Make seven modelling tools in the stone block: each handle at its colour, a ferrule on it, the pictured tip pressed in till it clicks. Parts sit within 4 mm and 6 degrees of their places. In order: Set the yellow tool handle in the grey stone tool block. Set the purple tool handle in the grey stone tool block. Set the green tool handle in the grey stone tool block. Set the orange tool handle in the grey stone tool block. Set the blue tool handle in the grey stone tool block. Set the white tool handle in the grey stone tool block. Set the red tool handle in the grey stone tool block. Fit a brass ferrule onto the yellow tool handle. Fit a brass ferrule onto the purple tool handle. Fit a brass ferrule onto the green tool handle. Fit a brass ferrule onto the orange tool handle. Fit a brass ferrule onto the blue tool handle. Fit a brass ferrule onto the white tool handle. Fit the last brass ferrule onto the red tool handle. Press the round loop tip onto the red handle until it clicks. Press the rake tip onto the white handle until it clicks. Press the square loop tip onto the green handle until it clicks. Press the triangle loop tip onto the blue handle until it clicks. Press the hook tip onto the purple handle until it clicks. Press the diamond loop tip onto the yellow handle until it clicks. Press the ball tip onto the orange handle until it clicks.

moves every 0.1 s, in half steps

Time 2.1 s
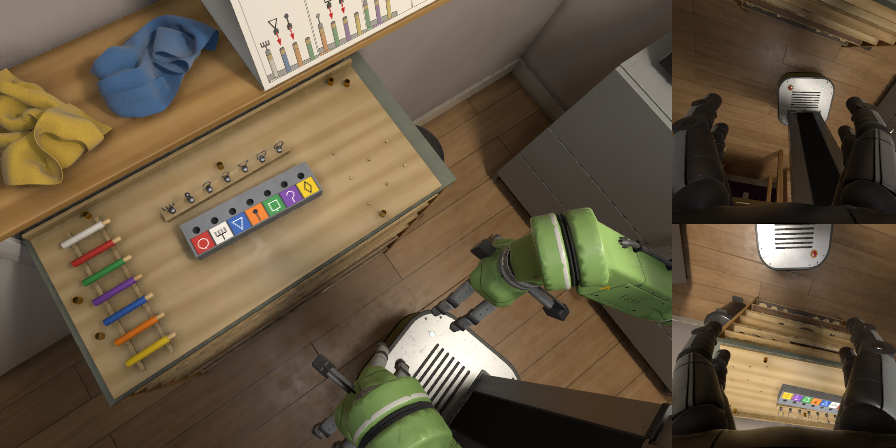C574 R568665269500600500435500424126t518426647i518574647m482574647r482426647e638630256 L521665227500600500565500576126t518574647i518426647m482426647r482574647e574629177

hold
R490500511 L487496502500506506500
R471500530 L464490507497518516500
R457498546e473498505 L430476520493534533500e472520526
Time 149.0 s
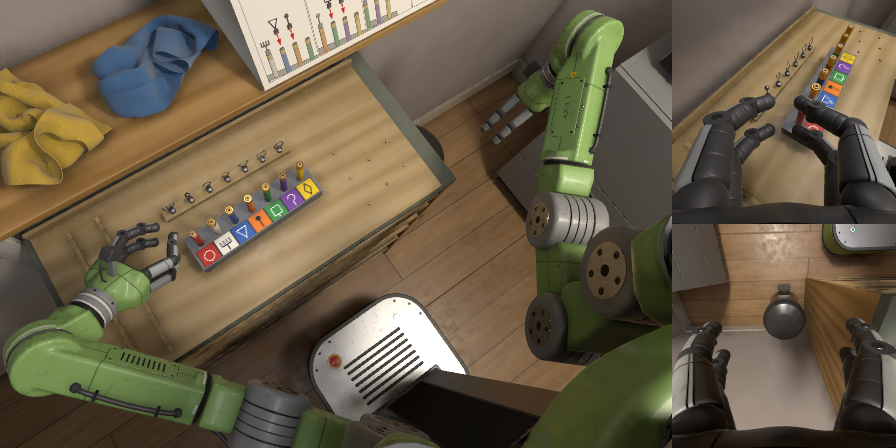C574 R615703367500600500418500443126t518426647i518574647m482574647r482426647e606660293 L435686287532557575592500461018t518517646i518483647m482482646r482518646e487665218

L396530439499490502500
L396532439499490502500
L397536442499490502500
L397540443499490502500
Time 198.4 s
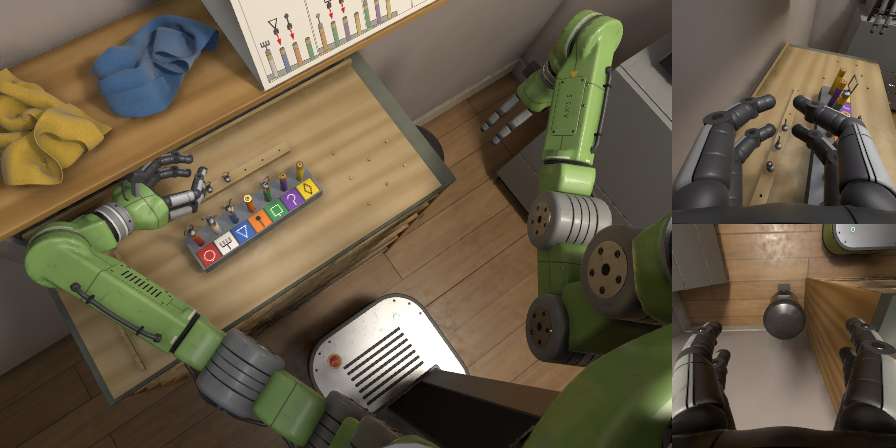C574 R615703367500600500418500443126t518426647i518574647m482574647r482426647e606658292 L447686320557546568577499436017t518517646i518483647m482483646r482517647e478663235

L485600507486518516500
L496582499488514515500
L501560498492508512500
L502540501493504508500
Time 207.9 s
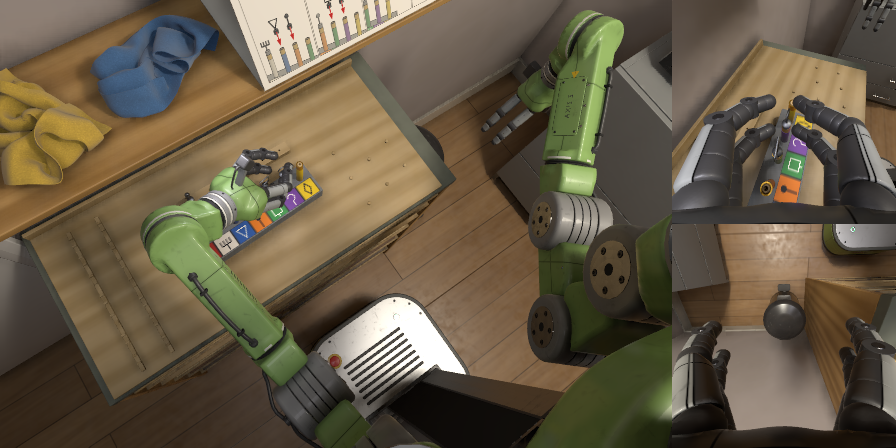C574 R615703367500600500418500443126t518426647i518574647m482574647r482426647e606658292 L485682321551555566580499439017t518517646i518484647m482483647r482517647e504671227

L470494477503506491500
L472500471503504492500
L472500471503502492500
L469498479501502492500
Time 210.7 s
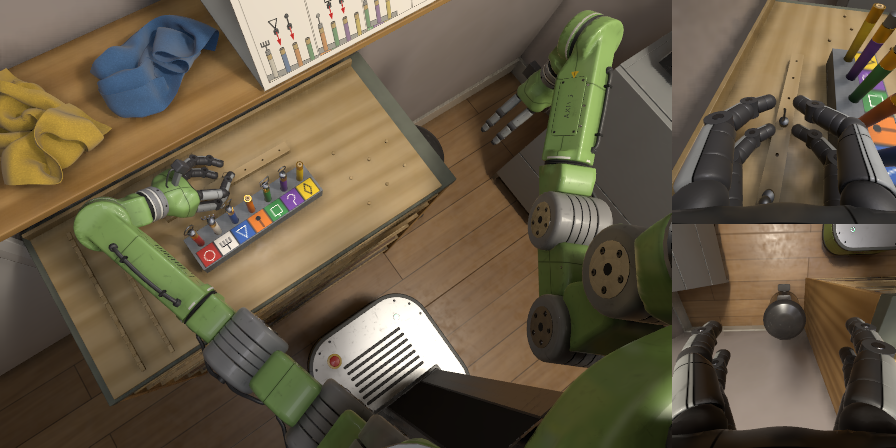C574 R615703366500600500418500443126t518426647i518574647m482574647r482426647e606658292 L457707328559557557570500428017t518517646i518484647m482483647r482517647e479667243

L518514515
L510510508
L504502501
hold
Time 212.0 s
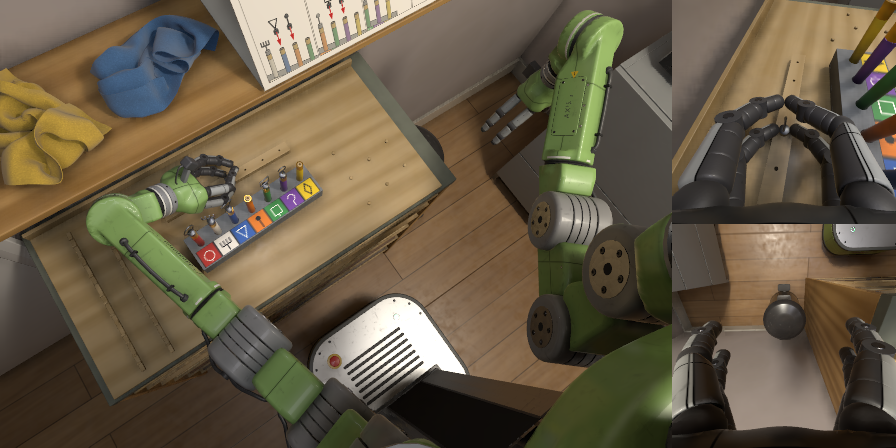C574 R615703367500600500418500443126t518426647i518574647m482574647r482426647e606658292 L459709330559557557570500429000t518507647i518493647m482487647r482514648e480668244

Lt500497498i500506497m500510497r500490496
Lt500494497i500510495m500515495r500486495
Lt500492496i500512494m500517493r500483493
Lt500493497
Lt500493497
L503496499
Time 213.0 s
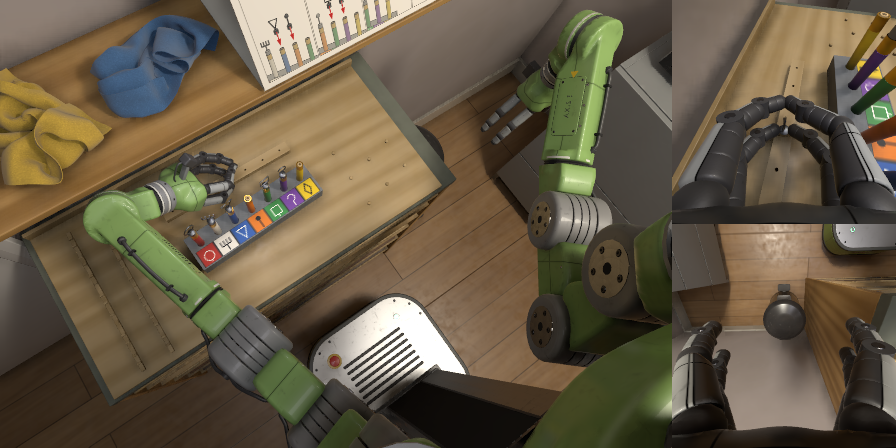C574 R615703367500600500418500443126t518426647i518574647m482574647r482426647e606658292 L459705330558557557570500429000t518506646i518495646m482488647r482512647e481667243

L514442507508492494500
L524426510513488492500e522508484
L538412513517484489500e536516476
L552404514517480487500
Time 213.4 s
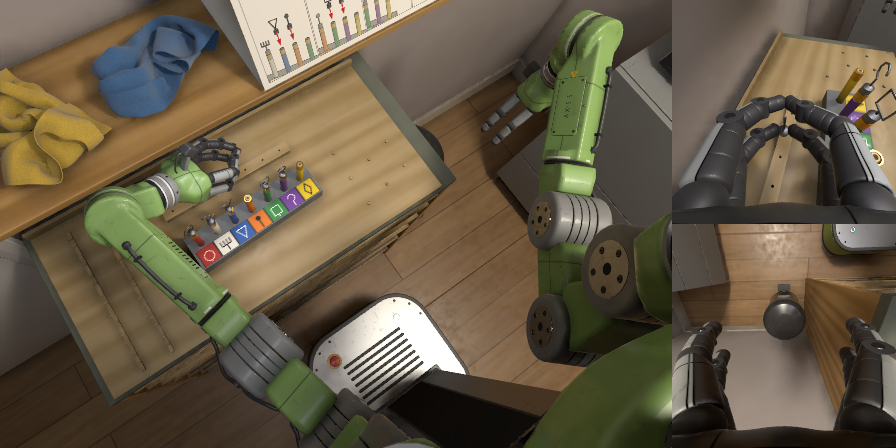C574 R615703367500600500418500443126t518426647i518574647m482574647r482426647e606658292 L464690333556550567576502435000t518506646i518495646m482488647r482512647e486668240

L570414505514480490500
L588432496508484494500
L594454492498492499500
L591474489490498505500
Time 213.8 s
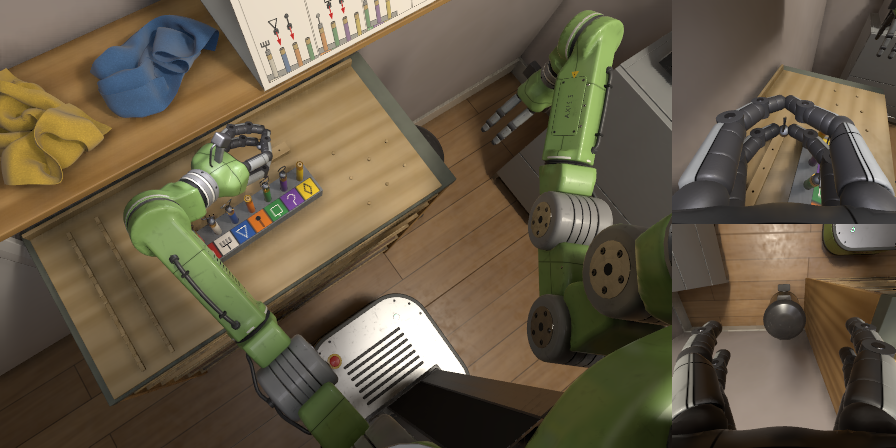C574 R615703366500600500418500443126t518426647i518574647m482574647r482426647e606658292 L481675333549544575583502445000t518506646i518495646m482488647r482512647e499671232

L582496488485504507500
L573512489482506509500
L554518491485506507500
L532520494490504503500
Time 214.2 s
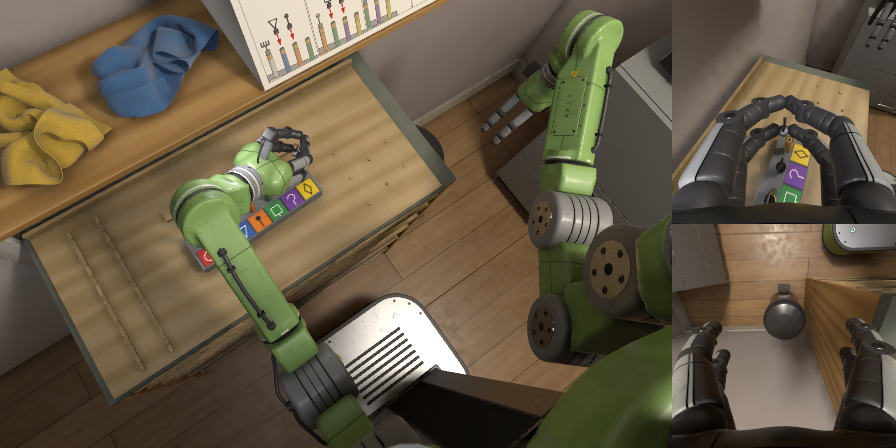C574 R615703367500600500418500443126t518426647i518574647m482574647r482426647e606658292 L496677331547556568582501443000t518506646i518495646m482488647r482512647e507671230

L515512494496502501500
L503504497
hold
L499500497
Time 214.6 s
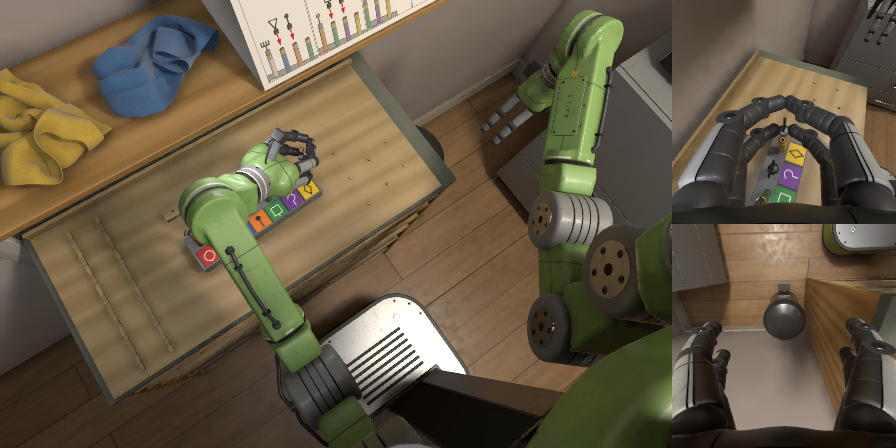C574 R615703367500600500418500443126t518426647i518574647m482574647r482426647e606658292 L498678331548557567581500442000t518506646i518495646m482488647r482512647e507671229

hold
hold
L499514496
L498526495
L498520495
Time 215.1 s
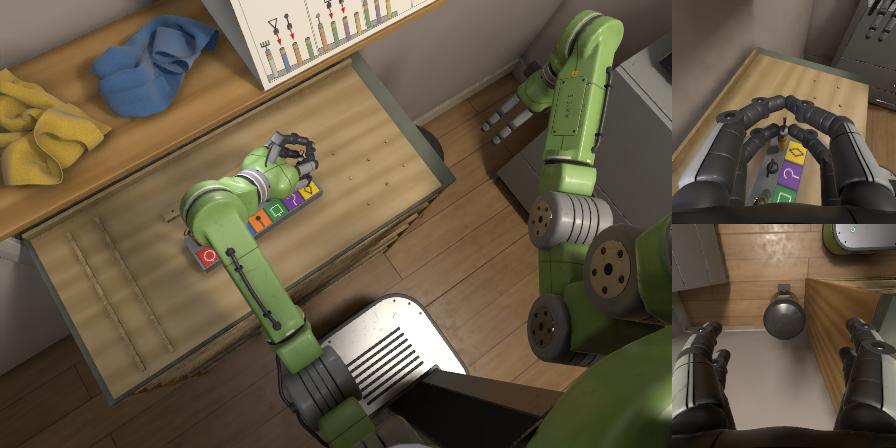C574 R615703367500600500418500443126t518426647i518574647m482574647r482426647e606658292 L498681331548557567581500442000t518506646i518495646m482488647r482512647e508672229

hold
L499500497
hold
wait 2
L501502498
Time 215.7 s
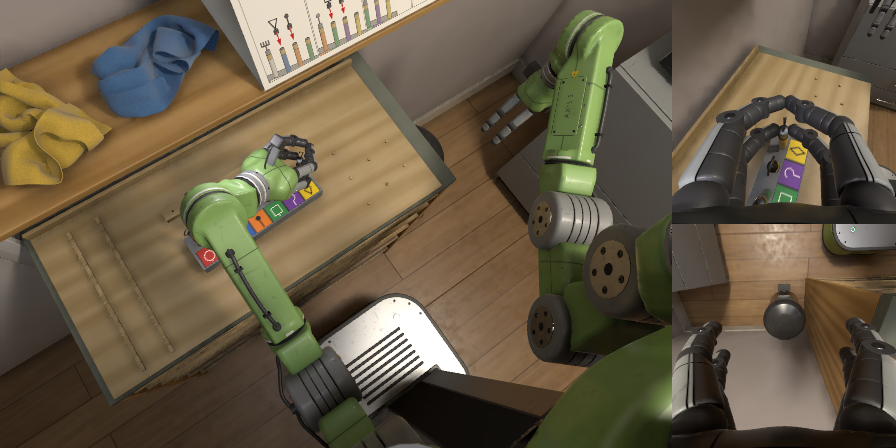C574 R615703367500600500418500443126t518426647i518574647m482574647r482426647e606658292 L497682331548557567581500442000t518506646i518495646m482488647r482512647e508673228

L499504497
L499504496
L499506496
L501506498
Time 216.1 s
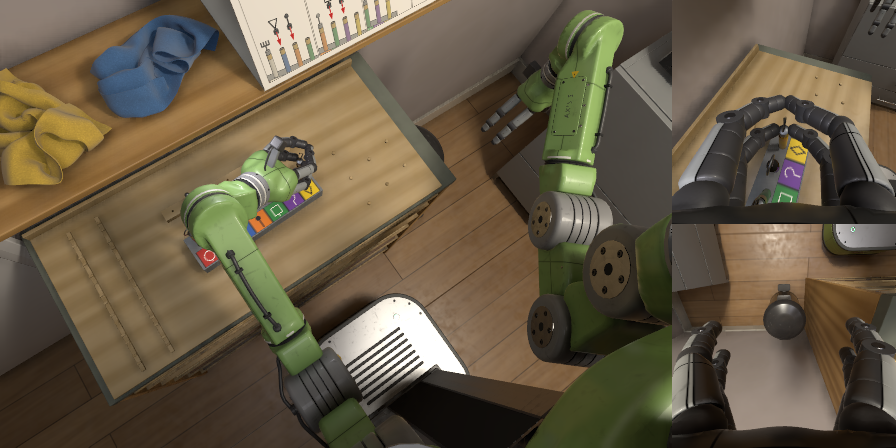C574 R615703367500600500418500443126t518426647i518574647m482574647r482426647e606658292 L497684331548557567581500442000t518506646i518495646m482489647r482512647e508673228

L501506498
hold
hold
hold
L501508498t500489495i500516491m500522490r500480491
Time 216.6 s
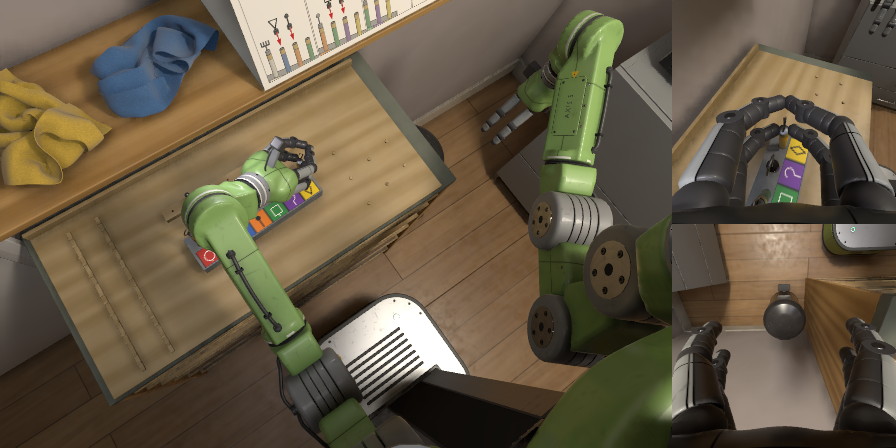C574 R615703367500600500418500443126t518426647i518574647m482574647r482426647e606658292 L497684331548557567581500442000t518506646i518495646m482489647r482512647e508673228

L501514498t500488494i500518490m500523489r500478490
L501516498m500523488r500478489
L499516497
L499516497m500523489
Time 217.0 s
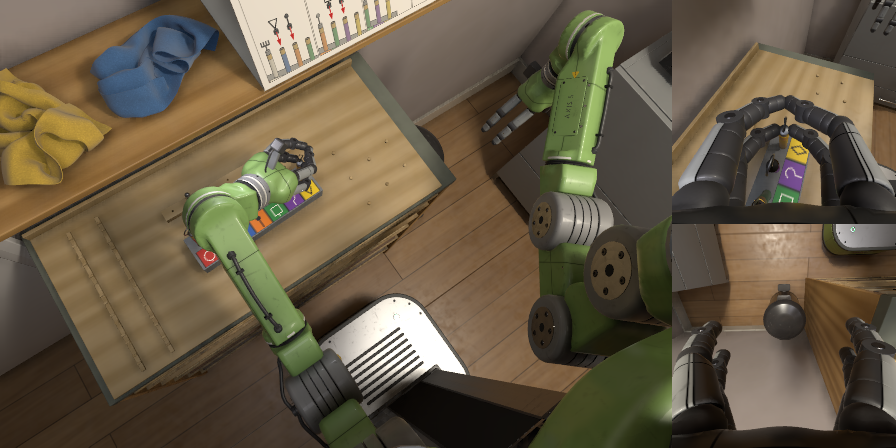C574 R615703366500600500418500443126t518426647i518574647m482574647r482426647e606658292 L497685331548557567581501442000t518506645i518495645m482489646r482512646e508674228

L501516498
hold
L501508496
L501504496
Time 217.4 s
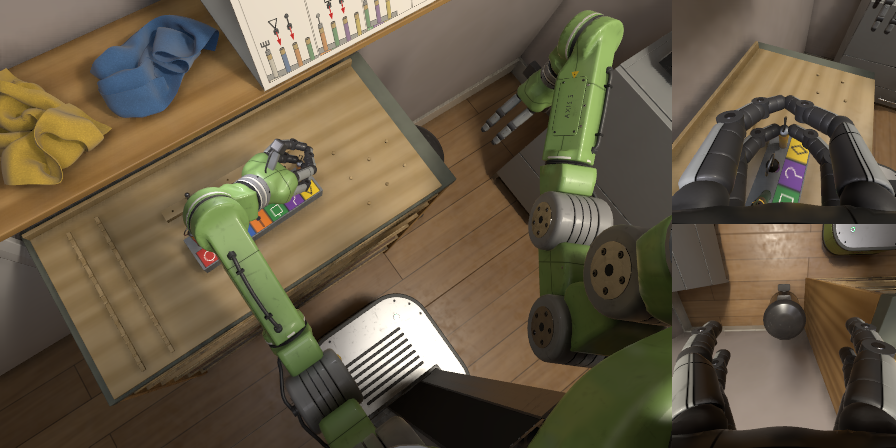C574 R615703367500600500418500443126t518426647i518574647m482574647r482426647e606658292 L497686331548557567581500442000t518506645i518495645m482489647r482512646e508674228

L501500496
L501500498
hold
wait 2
Lt500490495i500515492m500521490r500480491
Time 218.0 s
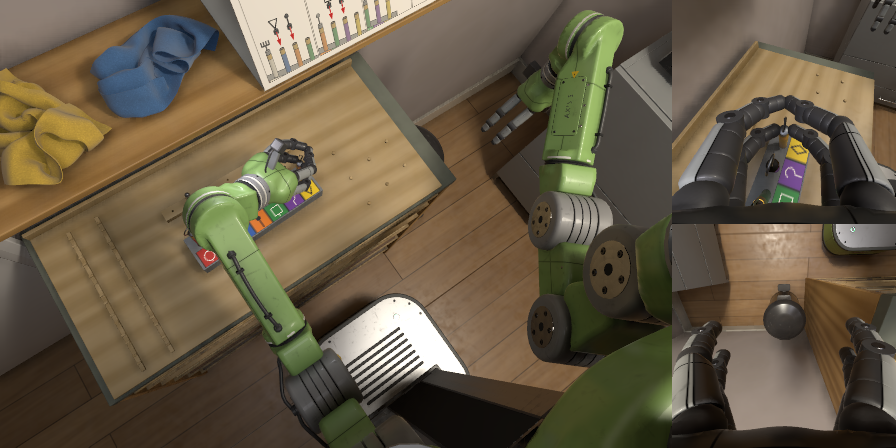C574 R615703367500600500418500443126t518426647i518574647m482574647r482426647e606658292 L497686331548557567581500442000t518506645i518495645m482489647r482512646e508674228

Lt500498498i500505496m500510495r500489495
Lt500508500i500493500m500499499r500501499
Lt500511501i500488501m500494500r500504500
Lm500494500r500505501
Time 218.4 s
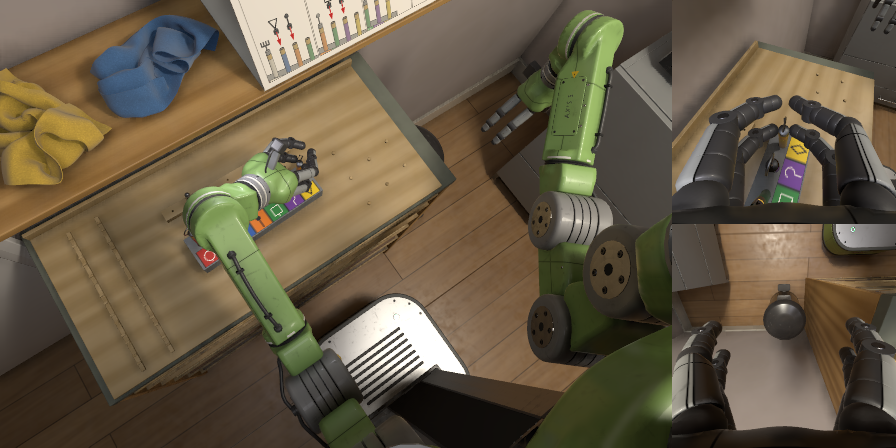C574 R615703367500600500418500443126t518426647i518574647m482574647r482426647e606658292 L497686331548557567581500442011t518514646i518488646m482486646r482515646e508674228

Lm500495500
L498492493m500498500r500502500
L492482487
L481472481503502497500m500501500
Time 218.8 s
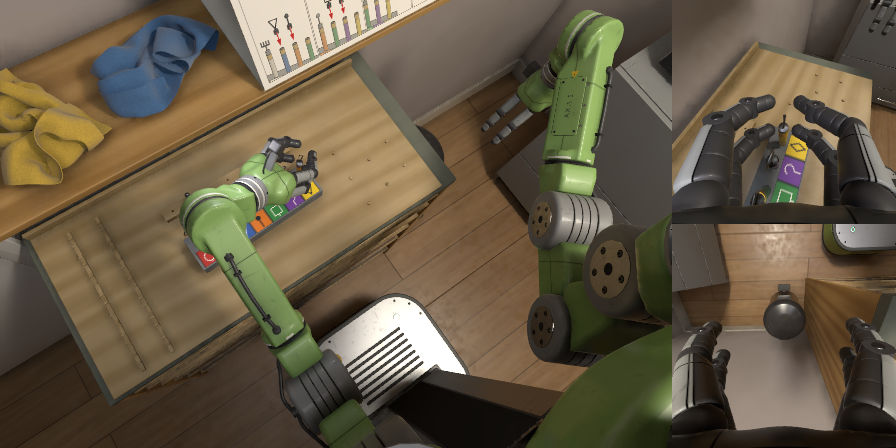C574 R615703367500600500418500443126t518426647i518574647m482574647r482426647e606658292 L496684329548557567581500442018t518517646i518483646m482482646r482517646e508674227

L471466480506504494500
L464464475510506491500
L460466467512506489500r500499500
L452466467513506487500
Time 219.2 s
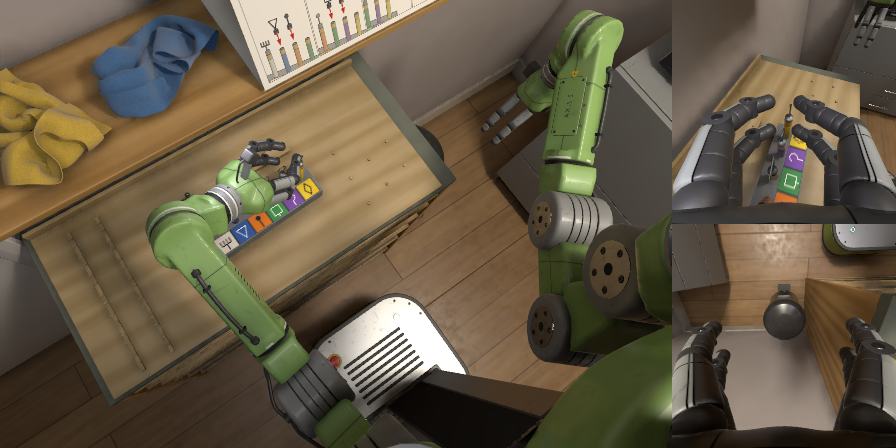C574 R615703367500600500418500443126t518426647i518574647m482574647r482426647e606658292 L488677324554548569579499439018t518517646i518483646m482483646r482517646e505672227

L442466472513504487500
L424476480513504486500
L404490490513504486500
L391504498510506491500
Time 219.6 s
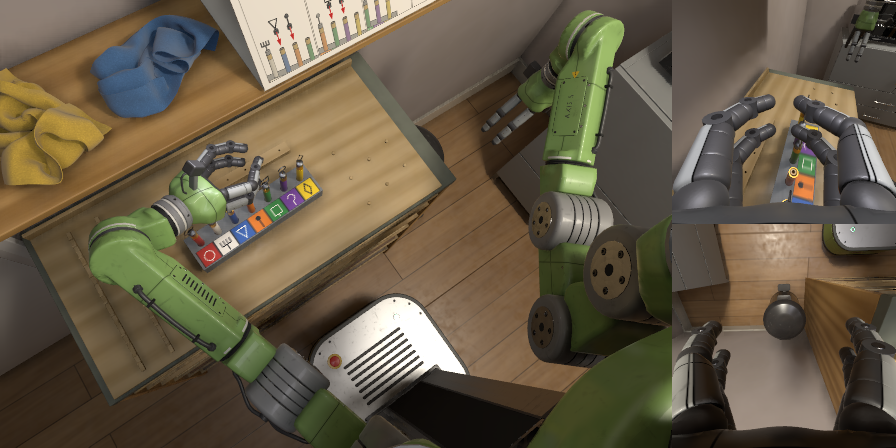C574 R615703367500600500418500443126t518426647i518574647m482574647r482426647e606658292 L471672321561536571577497436018t518517646i518483646m482483646r482516646e495668230

L387522503503506497500
L392540499499506502500
L405556488493506508500
L419572477491506514500
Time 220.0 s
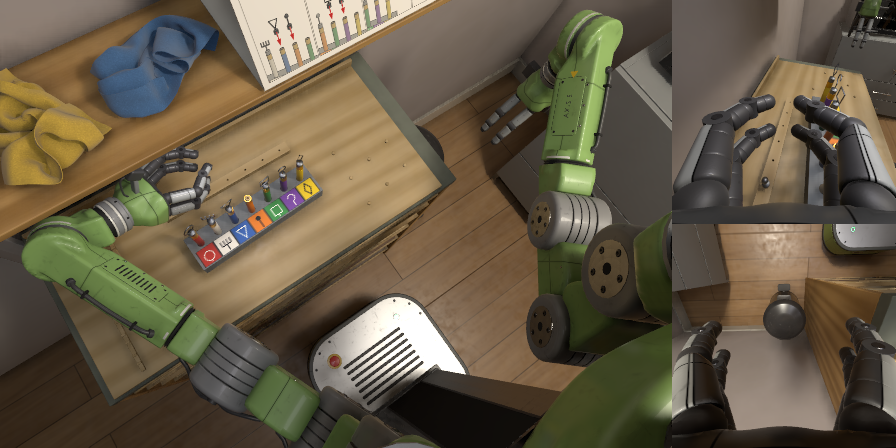C574 R615703367500600500418500443126t518426647i518574647m482574647r482426647e606658292 L449682320564538566573497431018t518517646i518483646m482483646r482516646e476661237

L431584468490506516500
L445588469490504516500
L460582476491504514500
L475568485492502510500
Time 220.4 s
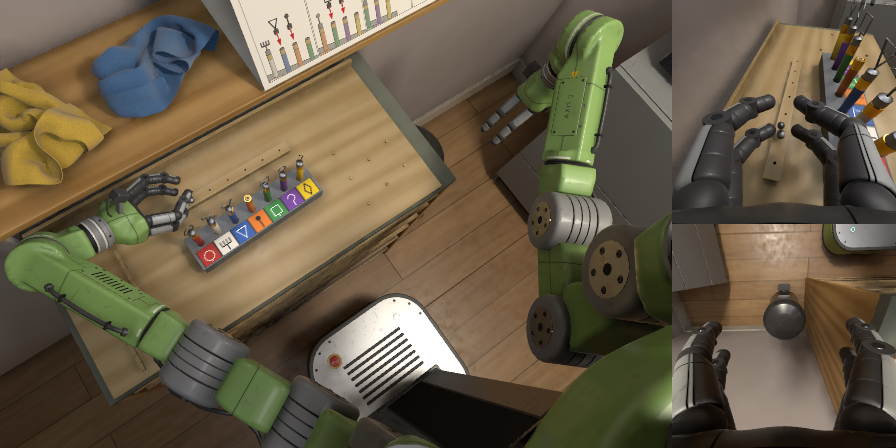C574 R615703366500600500418500443126t518426647i518574647m482574647r482426647e606658292 L438700314563547561570499428018t518517646i518483646m482483646r482516646e466660238

L489548494495500509500
L501528498
L504510501499500504500
hold
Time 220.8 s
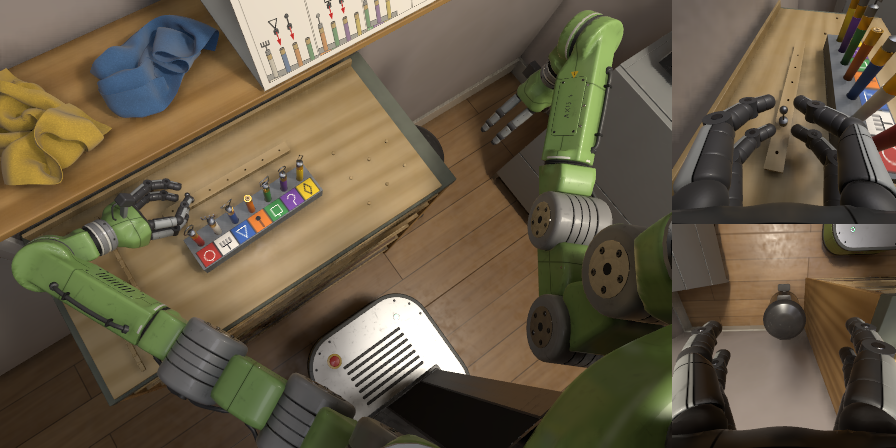C574 R615703366500600500418500443126t518426647i518574647m482574647r482426647e606658292 L437705314562550561570500428018t518517646i518483646m482483646r482516646e465661239

hold
L501498498
L506502502
L512510508e506512506
L518514515e508514507
